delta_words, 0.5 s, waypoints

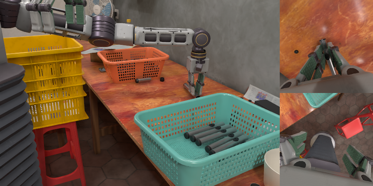R -180 98 631, 0 100 0, -34 0 -94, 112. L 247 443 1114, 0 100 1, -98 0 -18, 19. Camera 1199, 0 38 92, 100 0 0

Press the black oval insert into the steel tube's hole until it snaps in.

R right 1 tipaway 0 L left 2 up 6 away 7 tipaway 0 open 2
